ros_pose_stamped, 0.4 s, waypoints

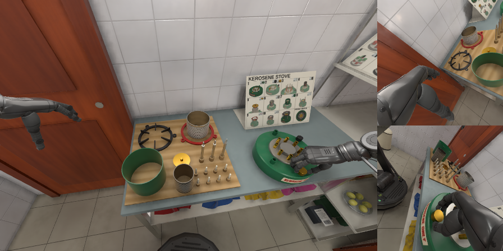R 396 -425 92, 3 7 -100, 17 98 7, 34, tips 15 23 124, 24 69 126, 6 74 125, -10 40 66, -21 39 60. L 333 415 313, 1 0 -100, -97 26 0, 96, tips 15 12 123, 21 -106 124, 4 -106 125, -13 -107 122, -28 -104 102. Base. Head 5 45. Camera 73 7 632, 70 6 -71, 9 -100 0
right_pose: {position: {x: 0.3958, y: -0.4253, z: 0.0916}, orientation: {x: 0.084, y: 0.996, z: 0.037, w: 0.010}}
right_gripper: {position: 0.0337}
right_thumb: {thumb_x: 0.0148, thumb_y: 0.0232, thumb_z: 0.1244}
right_index: {index_x: 0.0240, index_y: 0.0693, index_z: 0.1257}
right_middle: {middle_x: 0.0059, middle_y: 0.0745, middle_z: 0.1250}
right_ring: {ring_x: -0.0096, ring_y: 0.0403, ring_z: 0.0659}
right_little: {little_x: -0.0209, little_y: 0.0387, little_z: 0.0600}
left_pose: {position: {x: 0.3334, y: 0.4152, z: 0.3131}, orientation: {x: -0.609, y: 0.793, z: -0.001, w: 0.002}}
left_gripper: {position: 0.0960}
left_thumb: {thumb_x: 0.0150, thumb_y: 0.0120, thumb_z: 0.1231}
left_index: {index_x: 0.0211, index_y: -0.1057, index_z: 0.1242}
left_middle: {middle_x: 0.0040, middle_y: -0.1062, middle_z: 0.1253}
left_ring: {ring_x: -0.0125, ring_y: -0.1069, ring_z: 0.1215}
left_little: {little_x: -0.0281, little_y: -0.1044, little_z: 0.1022}
base: {forward: 0.0000, left: 0.0000, turn_left: 0.000}
head: {pan: 0.087, tilt: 0.787}

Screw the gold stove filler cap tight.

right_pose: {position: {x: 0.3922, y: -0.4270, z: 0.0904}, orientation: {x: 0.385, y: 0.922, z: 0.029, w: 0.016}}
right_gripper: {position: 0.0117}
right_thumb: {thumb_x: 0.0168, thumb_y: 0.0481, thumb_z: 0.1175}
right_index: {index_x: 0.0224, index_y: 0.0561, index_z: 0.1220}
right_middle: {middle_x: 0.0059, middle_y: 0.0627, middle_z: 0.1220}
right_ring: {ring_x: -0.0096, ring_y: 0.0402, ring_z: 0.0629}
right_little: {little_x: -0.0209, little_y: 0.0387, little_z: 0.0570}
left_pose: {position: {x: 0.3312, y: 0.4156, z: 0.3136}, orientation: {x: -0.609, y: 0.793, z: -0.002, w: 0.002}}
left_index: {index_x: 0.0211, index_y: -0.1056, index_z: 0.1242}
base: {forward: 0.0000, left: 0.0001, turn_left: 0.000}
